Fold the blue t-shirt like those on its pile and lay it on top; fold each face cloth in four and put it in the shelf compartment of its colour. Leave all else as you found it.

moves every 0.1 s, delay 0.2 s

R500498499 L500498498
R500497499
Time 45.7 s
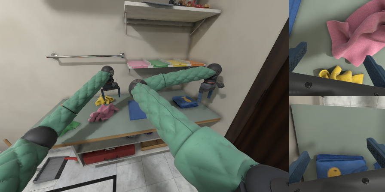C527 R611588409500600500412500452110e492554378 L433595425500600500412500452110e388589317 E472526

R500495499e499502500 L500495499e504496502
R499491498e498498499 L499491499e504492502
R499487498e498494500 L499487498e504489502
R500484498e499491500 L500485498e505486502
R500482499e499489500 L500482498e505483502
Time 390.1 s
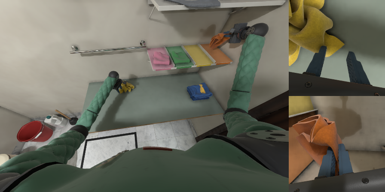C555 R652583453488541590493409540008e639639307 L435701408502600506465506407040e394662285 E491554

hold
hold
hold
hold
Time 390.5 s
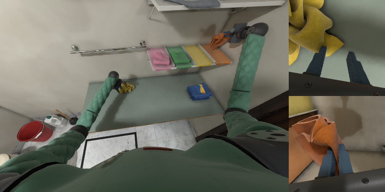C555 R652583454488542590493409541008e639639307 L435701408502600506464506407040e394662285 E491554

hold
R499500509
R500503521
R502507525
R503510521499500499500
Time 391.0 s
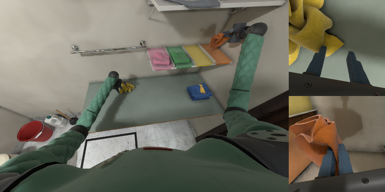C555 R652584457488542590493409541008e639639308 L435701408502600506465506407040e394662285 E491554

R505515506498500499500
R505516491496500499500e504501494
R505518479495500499500e508504486
R505518474494500499500
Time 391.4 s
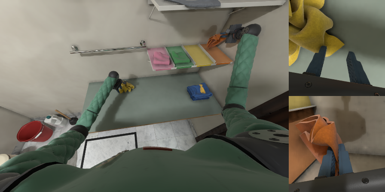C555 R654591462488544589492410544008e638637310 L435701408502600506464506407040e394662284 E491554

R504517472493500499500
R503515471492500499500
R503517471491500499500
R503518472491500499500
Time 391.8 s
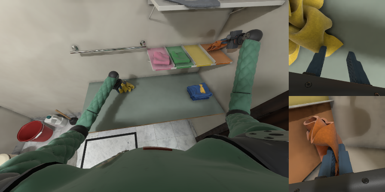C555 R656598453489551585491414550008e641639304 L435701408502600506464506407040e393662285 E491554

R503520474490500499500
R502522477489500498500
R502523481490500498500
R501520484491500499500
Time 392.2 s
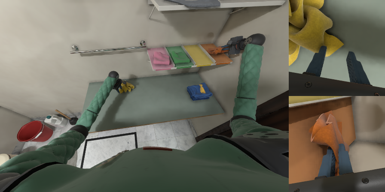C555 R658608441490563577489423563008e646641294 L435701408502600506464506407040e393662285 E491554

R500517488492500499500
R499511493494500499500
R499506496
hold
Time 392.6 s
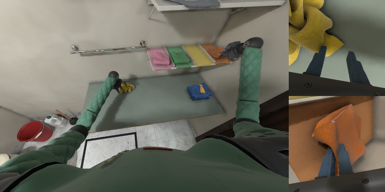C555 R659615437491571570488429570008e648641291 L435701409502600506464506407040e393662285 E491554

hold
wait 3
R498498500
hold
hold
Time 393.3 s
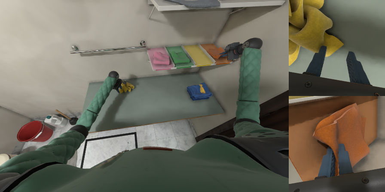C555 R659616437491572569488430571008e648641291 L435701409502600506464506407040e394662285 E491554

hold
R499497497500500500540
R499495496500500500540
R500494495500500500540
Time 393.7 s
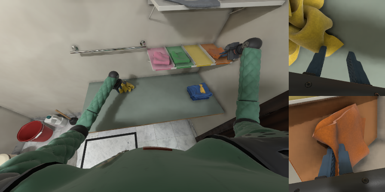C555 R659616437491572569488430571008e648641291 L435701409502600506464506407040e394662285 E491554

R500495494500500500540
R500497493500500500520
R500503490
R500504488
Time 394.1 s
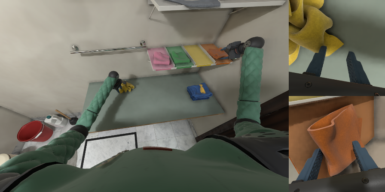C555 R659614436491571570489429570059e649641290 L435701408502600506465506407040e394662285 E491554

R501504488
hold
hold
hold
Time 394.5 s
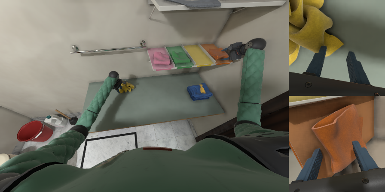C555 R660614433491570571489428569059e649642288 L435701408502600506465506407040e394662285 E491554

R499497490
R499491483
R498485474
R495482468500500500500
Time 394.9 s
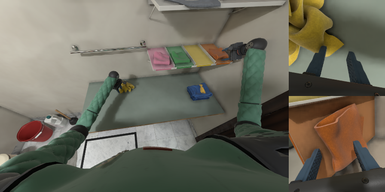C555 R660613430491571570489429570062e649642286 L435701408502600506464506407040e394662285 E491554

R488487467501499500500
R482494471502499501500
R479498476502499502500
R478500478501499502500e492511487
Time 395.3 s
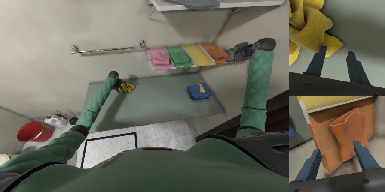C555 R655608418490570571489428569062e649646279 L435701409502600506464506407040e393662286 E491554

R480501483501499502500e494508490
R484500488e495506496
R490499493e496504501
Re498500504
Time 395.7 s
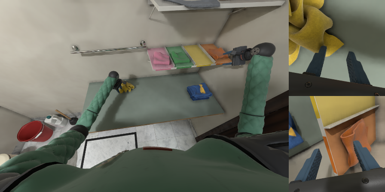C555 R648609411488568572490427567062e646650273 L435701409502600506464506407040e394662286 E491554

R498498499
hold
R499497500500500500460
R501492506499500500460
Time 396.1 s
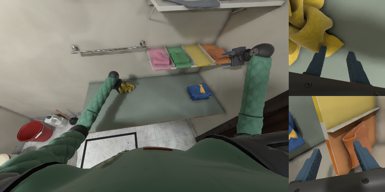C555 R647609411488568572490427567062e646651273 L435701409502600506464506407040e394662286 E491554

R502488515498500500460
R503484523497500499460
R504482528497501499478
R504485530496501499500
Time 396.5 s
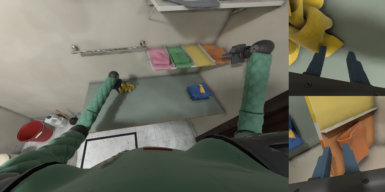C555 R648607415488570571490428569022e647648277 L435701409502600506465506407040e394662286 E491554

R503490530496501499500
R503495531495501499500
R503499532494501499500
R502501533493501499500
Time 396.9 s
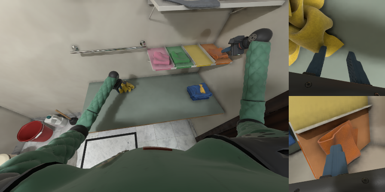C555 R650602430490575566490434574000e651637293 L435701409502600506464506407040e394662285 E491554

R500501534493501499500
R499501533494501499500
R499502532494501499500
R499502532494501499500
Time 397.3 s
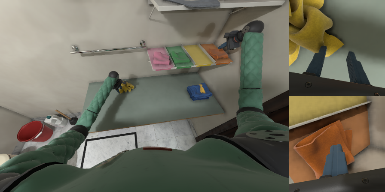C555 R650604445492581558490442581000e650628307 L435701408502600506464506407040e393662285 E491554

R500503532494502499500
R499507532494502500500
R499511529495502500500
R499514526496503500500
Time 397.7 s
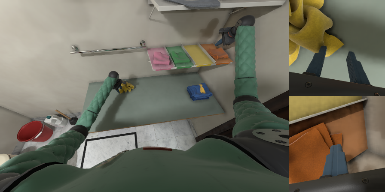C555 R651606457493586551491449586000e647622317 L435701408502600506465506407040e393662285 E491554

R499515522496503500500
R499513516497502500500
R499509511498501500500
R499504505
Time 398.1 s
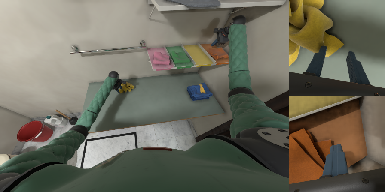C555 R651612468494589545494455589000e641617328 L435701408502600506465506407040e394662284 E491554

hold
hold
hold
R500501495500501501500
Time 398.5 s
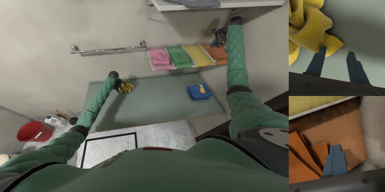C555 R651614470495590543495456590000e639615330 L435701408502600506464506407040e393662284 E491554

R500504491500502501500
R500506491500503501500
R500506493
R499507496500502501500
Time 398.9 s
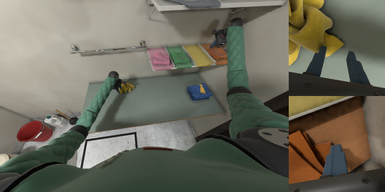C555 R651616468495590544498456590000e640618328 L435701408502600506464506407040e394662284 E491554

R499507498500502501500e497500503
R499504499
hold
hold
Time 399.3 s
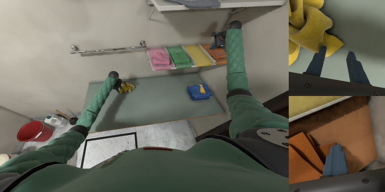C555 R651619468495590544500456590000e641619327 L435701408502600506464506407040e394662285 E491554

hold
R497501497500498500500
R494501496500497499500
R491501495500495498500
R489501494500494497500
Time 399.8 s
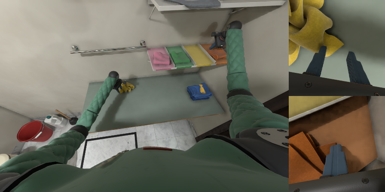C555 R651619468494590544499456590000e641619327 L435701408502600506464506407040e394662285 E491554

R489501493500493497500
R489501493500494497500
R490501493500494497500
R490500493500493497500
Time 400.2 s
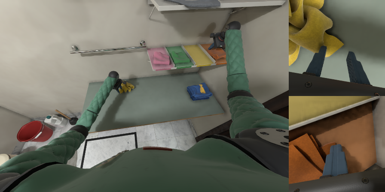C555 R648619466494589544491455589000e641620325 L435701408502600506464506407040e394662285 E491554

R492500493499494497500
R492501493499495498500
R494501494500496498500
R495501495500496499500
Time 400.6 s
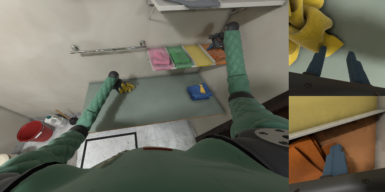C555 R644619464495590544481456588000e643621323 L435701408502600506464506407040e394662285 E491554

hold
hold
hold
R497501497499499499500
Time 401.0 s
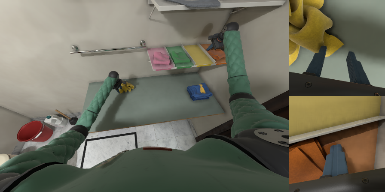C555 R643619462494590544476456587000e643621322 L435701408502600506465506407040e394662285 E491554

R496502495
R495502493498499499500
R495502492498498499500
R495502493498498499500
R495501494498498499500
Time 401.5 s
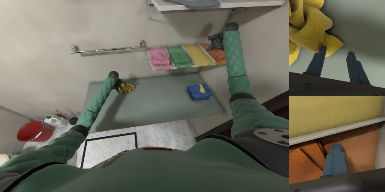C555 R642619461495590543475457587000e644621322 L435701408502600506464506407040e394662285 E491554

R496501495
hold
R498501498499500500500
hold
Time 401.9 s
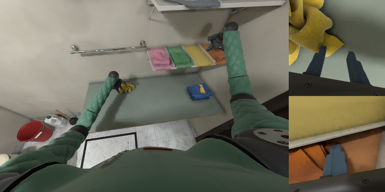C555 R641619459495591541472459587000e644621321 L435701408502600506465506407040e394662285 E491554

R499500498
R499494499500501500500
R500487500500502501500
R502482498500503502500
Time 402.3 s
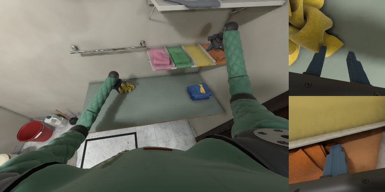C555 R641619459495591541473459587000e644621321 L435701408502600506464506407040e394662285 E491554

R504480495501504502500
R505481491502505502500
R506484488502506503500
R505490490
